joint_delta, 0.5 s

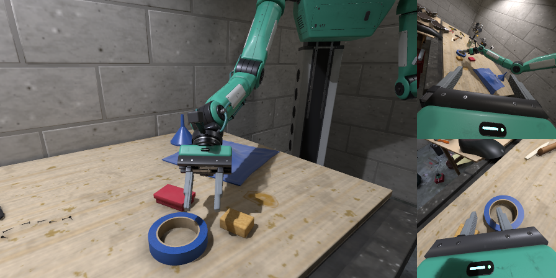R joints 28 14 7 49 -143 32 -36, 780 -434 71, 78 5 -63, 6 -100 -1, 46. L joints -4 12 1 111 94 -75 132, 473 116 307, 23 -97 -7, -88 -24 40, 110. Torso joints 637. Camera 1143 -364 323, -94 -15 -31, -15 99 -1

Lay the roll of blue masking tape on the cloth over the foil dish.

R608499491245704397252500
